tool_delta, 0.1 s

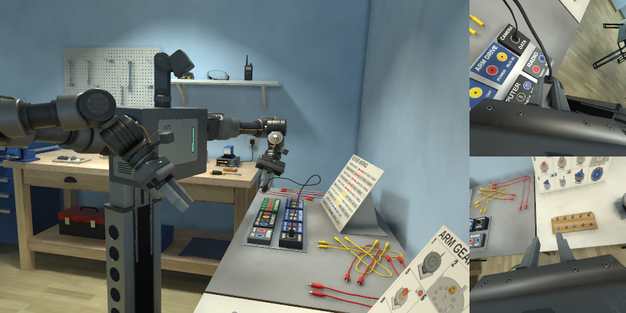R -106 233 728, 70 71 -9, -12 0 -99, 32. L 132 327 1272, -24 77 -60, -94 -34 -7, 17. Base. Camera 513, 1 16 99, 100 -3 0

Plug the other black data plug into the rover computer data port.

R500501500500500500500 L440471512508506534483 B500500500
